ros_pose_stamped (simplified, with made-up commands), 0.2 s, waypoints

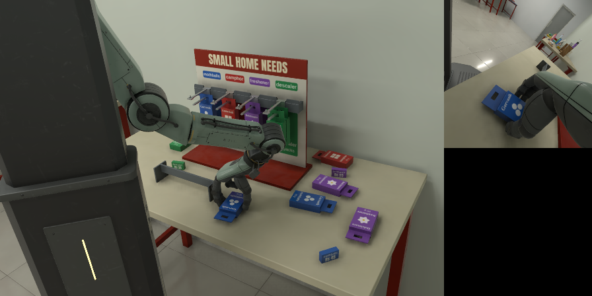R 154 -361 781, 0 0 -100, 60 80 0, 60, tips 19 16 149, 31 95 150, 8 95 150, -13 49 79. Base. Camera -857 -204 1522, 87 -12 -47, -18 -98 -9
pose: {position: {x: 0.1542, y: -0.3611, z: 0.7811}, orientation: {x: 0.318, y: 0.948, z: 0.001, w: 0.001}}
gripper: {position: 0.0598}
thumb: {thumb_x: 0.0193, thumb_y: 0.0161, thumb_z: 0.1488}
index: {index_x: 0.0307, index_y: 0.0954, index_z: 0.1501}
middle: {middle_x: 0.0081, middle_y: 0.0946, middle_z: 0.1502}
ring: {ring_x: -0.0133, ring_y: 0.0487, ring_z: 0.0794}
base: {forward: 0.0000, left: 0.0000, turn_left: 0.000}

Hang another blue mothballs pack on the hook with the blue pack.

pose: {position: {x: 0.1545, y: -0.3607, z: 0.7817}, orientation: {x: 0.318, y: 0.948, z: 0.001, w: 0.001}}
gripper: {position: 0.0512}
thumb: {thumb_x: 0.0193, thumb_y: 0.0201, thumb_z: 0.1488}
index: {index_x: 0.0307, index_y: 0.0904, index_z: 0.1501}
middle: {middle_x: 0.0081, middle_y: 0.0886, middle_z: 0.1503}
ring: {ring_x: -0.0132, ring_y: 0.0486, ring_z: 0.0787}
base: {forward: -0.0002, left: 0.0000, turn_left: 0.000}
